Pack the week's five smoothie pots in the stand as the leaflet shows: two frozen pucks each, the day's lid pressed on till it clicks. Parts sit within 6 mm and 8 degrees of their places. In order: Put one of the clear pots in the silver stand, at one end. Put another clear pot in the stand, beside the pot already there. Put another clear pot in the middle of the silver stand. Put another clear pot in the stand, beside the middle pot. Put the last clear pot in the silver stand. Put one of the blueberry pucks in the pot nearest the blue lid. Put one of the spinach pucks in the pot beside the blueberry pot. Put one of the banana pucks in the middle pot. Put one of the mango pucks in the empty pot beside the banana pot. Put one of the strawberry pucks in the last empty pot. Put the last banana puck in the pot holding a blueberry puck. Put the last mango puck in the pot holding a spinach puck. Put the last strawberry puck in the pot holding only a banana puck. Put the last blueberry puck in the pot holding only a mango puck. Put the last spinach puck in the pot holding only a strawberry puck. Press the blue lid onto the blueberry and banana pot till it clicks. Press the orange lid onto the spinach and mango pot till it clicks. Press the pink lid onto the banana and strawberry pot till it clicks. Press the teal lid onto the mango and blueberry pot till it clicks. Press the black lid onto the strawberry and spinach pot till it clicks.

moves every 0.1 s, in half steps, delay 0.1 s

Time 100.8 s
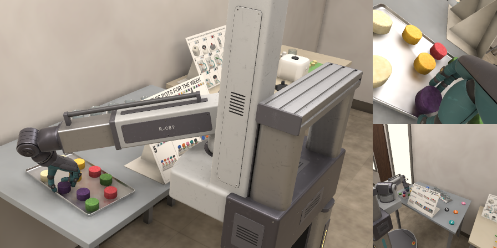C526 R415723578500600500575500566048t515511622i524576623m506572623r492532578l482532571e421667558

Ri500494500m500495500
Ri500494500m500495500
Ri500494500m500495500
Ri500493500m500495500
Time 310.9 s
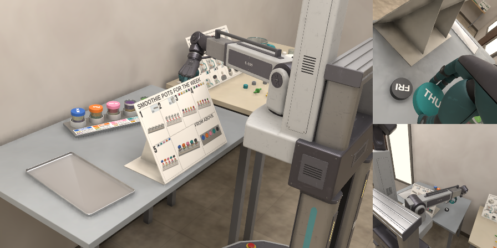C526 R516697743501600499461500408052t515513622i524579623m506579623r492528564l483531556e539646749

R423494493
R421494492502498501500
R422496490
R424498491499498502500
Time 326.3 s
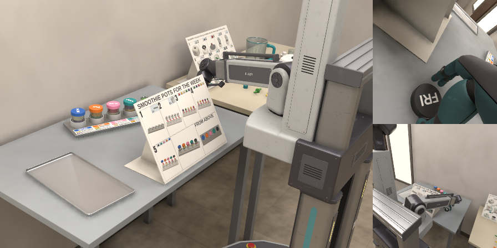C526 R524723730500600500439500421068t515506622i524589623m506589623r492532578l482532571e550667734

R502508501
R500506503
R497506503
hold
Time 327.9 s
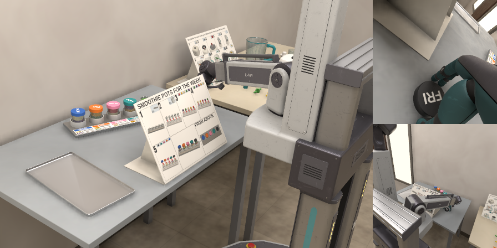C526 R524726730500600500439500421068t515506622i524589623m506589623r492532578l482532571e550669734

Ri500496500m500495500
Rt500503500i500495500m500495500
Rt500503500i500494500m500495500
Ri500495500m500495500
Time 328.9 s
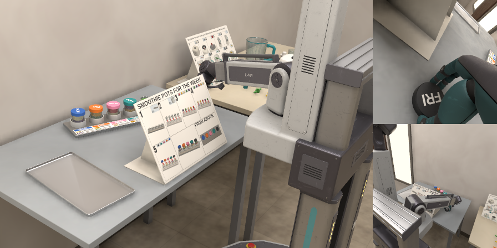C526 R524725730500600500439500421054t515511622i524580623m506580623r492532578l482532570e550669734

Rt501523495i499487499m500488497r500499496l502499496
Rr500499496l501499496
Rm500487497r500499496l501499496
Rr500499496l501499496
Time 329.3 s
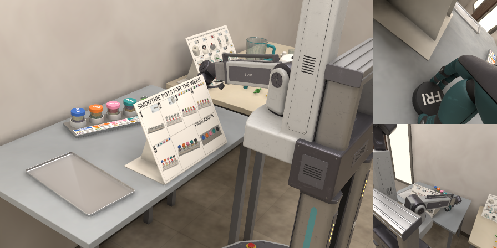C526 R524725730500600500439500421052t515513622i524580623m506579623r492530572l483530564e550669734

Rr500499496l501500497
R500492500
R500474500r500499496l500501498
R500452500
R500434500t502522495r500500496l500501498
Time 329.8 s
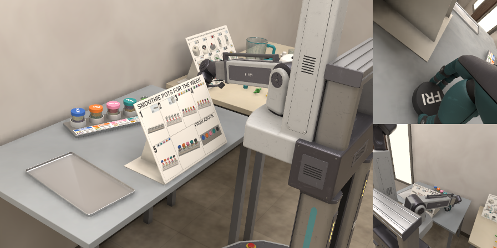C526 R524723730500600500439500421052t515513622i524580623m507579623r492529569l484530560e551666734

R495426503
R486426507
R473434511r500500497
R454448514500498500500
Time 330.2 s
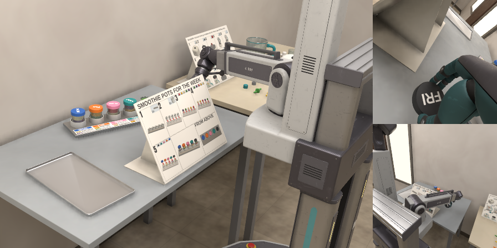C526 R522707730500600500439500421052t516513622i524580623m507579623r492529566l483531557e550654734

R439464517500496500500
R428478518499494502500
R424484520499494502500
R424486523500496500500
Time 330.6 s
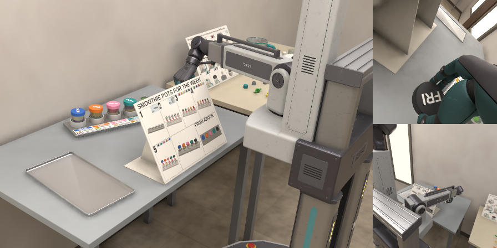C526 R510699733500600500441500419052t516513622i524580623m507579623r492529564l483531557e539647738

R424490523500496500500
R427494522499496502500
R425496521500496503500
R425494521502496501500
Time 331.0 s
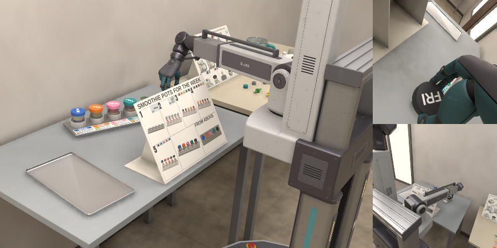C526 R494697738500600500444500417052t516513622i524580623m507579623r492529564l483531557e523645744

R424492520500496500500
R422490521499496502500
R429504519500496503500
R440526515502496501500
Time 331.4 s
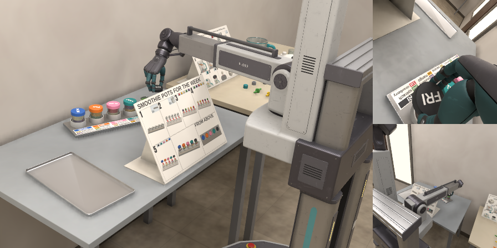C526 R477695742500600500447500415051t516513622i524580623m507579623r492529564l483531557e506644750

R458536510
R481532505
R497520500
R501510498
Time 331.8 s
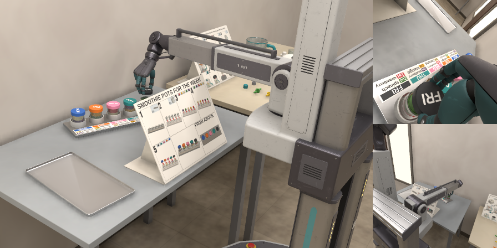C526 R468701744500600500448500414051t516513622i524580623m507579623r492529564l483531557e497649753

hold
hold
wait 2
R500504500
R500510500
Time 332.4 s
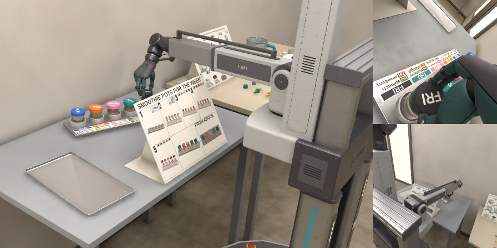C526 R468702744500600500448500414051t516513622i524580623m507579623r492529564l483531557e497650752

R500512500
R499510502
R500508500
R500508500
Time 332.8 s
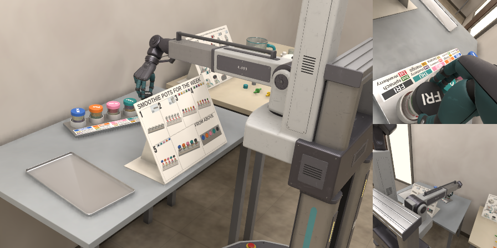C526 R468705744500600500448500414051t516513622i524580623m507579623r492529564l483531557e497652752

R500508500
R500506500
R500506500
R500506500
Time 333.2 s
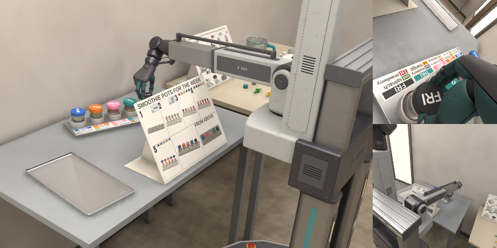C526 R468706743500600500448500414051t516513622i524580623m507579623r492529564l483531557e497654752

R500504500
R499504502
R499506502
R500506503
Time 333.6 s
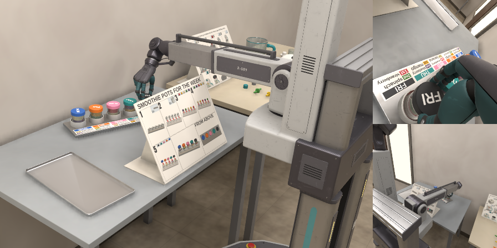C526 R468707743500600500448500414051t516513622i524580623m507579623r492529564l483531557e497655752

R500504503
R499504502
R499504502
hold
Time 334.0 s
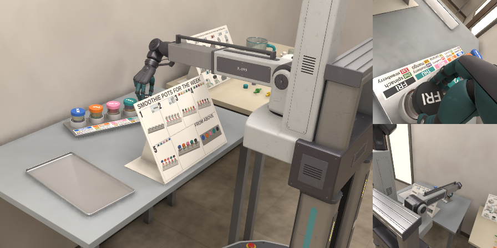C526 R468708743500600500448500414051t516513622i524580623m507579623r492529564l483531557e497656752

R500502500
R500506500
hold
R499500502
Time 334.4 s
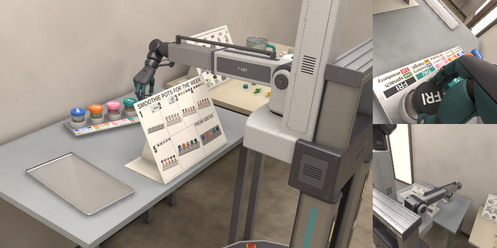C526 R468709743500600500448500414051t516513622i524580623m507579623r492529564l483531557e497656752

hold
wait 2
Rt499522495m500488497l501500500
hold
hold
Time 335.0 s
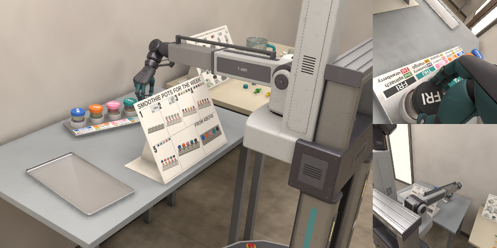C526 R468709743500600500448500414051t516513622i524580623m507579623r492529564l483531557e497656752

hold
R502504501
R500504500
R497506500
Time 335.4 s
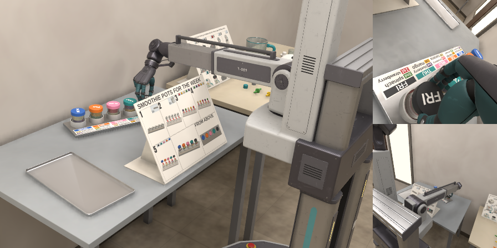C526 R468709743500600500448500414051t516513622i525580623m507579623r493529564l483531556e497656752

hold
R497508503
hold
R497510503
hold
R497512503
